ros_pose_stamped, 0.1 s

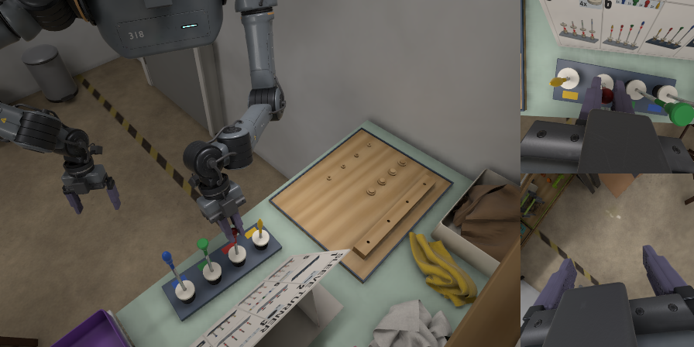R 303 -301 868, 25 -5 -97, -18 -98 0, 94. L 541 41 930, 40 15 -91, 35 -94 0, 18. Base. Camera 941 -3 1632, -61 17 -77, 30 95 -2
right_pose: {position: {x: 0.3034, y: -0.3012, z: 0.8683}, orientation: {x: 0.988, y: -0.087, z: 0.128, w: 0.012}}
right_gripper: {position: 0.0940}
left_pose: {position: {x: 0.5413, y: 0.0407, z: 0.9300}, orientation: {x: -0.961, y: -0.171, z: -0.214, w: 0.038}}
left_gripper: {position: 0.0184}
base: {forward: 0.0000, left: 0.0000, turn_left: 0.000}

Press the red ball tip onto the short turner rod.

right_pose: {position: {x: 0.3029, y: -0.3011, z: 0.8681}, orientation: {x: 0.988, y: -0.087, z: 0.128, w: 0.011}}
left_pose: {position: {x: 0.5404, y: 0.0407, z: 0.9300}, orientation: {x: -0.961, y: -0.171, z: -0.213, w: 0.038}}
left_gripper: {position: 0.0324}
base: {forward: 0.0001, left: 0.0000, turn_left: 0.000}
